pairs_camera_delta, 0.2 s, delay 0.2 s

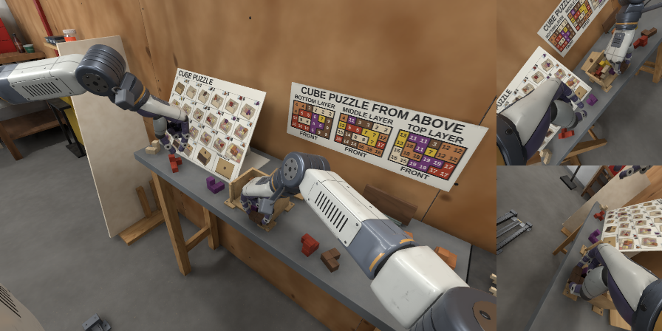R 22 129 641, 2 77 63, -78 -39 50, 21, tips 15 22 124, 15 72 125, 6 44 65, -10 42 58, -22 41 53. L -177 -44 612, 0 81 59, -87 29 -40, 0, tips 15 -36 124, 16 -57 125, 6 -44 75, -10 -40 67, -21 -39 60. Camera 516, 0 -81 -59

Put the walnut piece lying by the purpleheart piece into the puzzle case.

R: position x=-1 y=+5 z=+4 rotation rx=+0.1 ry=+0.0 rz=+0.0 grip=-15 thumb thumb_x=+0 thumb_y=+5 thumb_z=-1 index index_x=+1 index_y=-6 index_z=-1 middle middle_x=+0 middle_y=+0 middle_z=+0 ring ring_x=+0 ring_y=+0 ring_z=+0 little little_x=+0 little_y=+0 little_z=+1 | L: position x=+0 y=+0 z=+0 grip=+1 thumb thumb_x=+0 thumb_y=+0 thumb_z=+0 index index_x=+0 index_y=+0 index_z=+0 middle middle_x=+0 middle_y=-1 middle_z=+0 ring ring_x=+0 ring_y=+0 ring_z=-1 little little_x=+0 little_y=+0 little_z=+0
